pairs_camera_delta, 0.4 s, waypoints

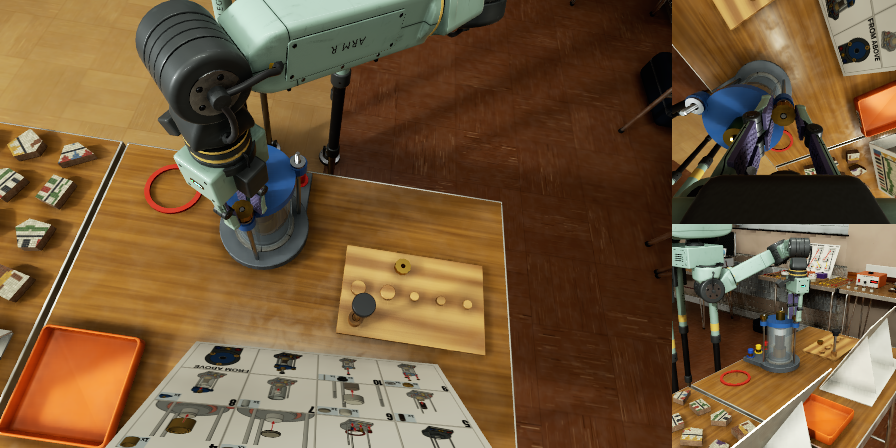R -130 -21 520, -8 42 90, -58 72 -39, 27. Base. Camera 1457, 8 -42 -90

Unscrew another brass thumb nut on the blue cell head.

position x=+1 y=-1 z=+1 rotation rx=+4.1 ry=-21.3 rz=-45.5 grip=-10 | base forward=+0 left=+0 turn_left=+0.0
